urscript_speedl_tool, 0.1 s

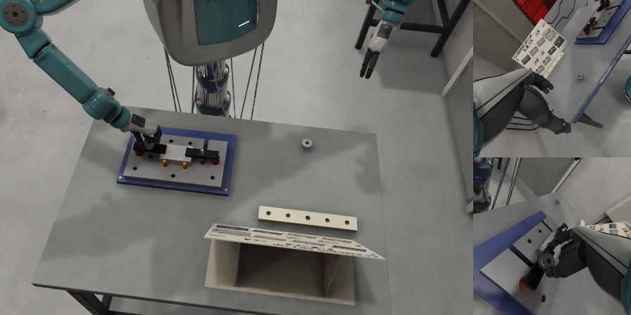R -232 1072 744, 0 100 0, 100 0 -4, 11, tips 1 29 125, 28 65 126, 7 45 71. L 448 921 956, 1 100 0, 41 0 91, 83, tips 15 2 125, 21 -95 126, 4 -96 125. Base. Camera 1180, 3 84 54, 100 -4 0

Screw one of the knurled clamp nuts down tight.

speedl(in_tool([0.000, 0.000, 0.000, 0.00, 0.00, 0.00]), a=5) # right
rq_move(255) # right
set_thumb([0.026, -0.004, -0.010]) # right
set_index([-0.023, 0.007, -0.011]) # right
set_middle([0.000, 0.000, 0.000]) # right
speedl(in_tool([0.000, 0.000, 0.000, 0.00, 0.00, 0.00]), a=5) # left
rq_move(36) # left
set_thumb([0.000, 0.000, 0.000]) # left
set_index([0.000, 0.000, 0.000]) # left
set_middle([0.000, 0.000, 0.000]) # left
set_base([0.000, 0.000, 0.00])
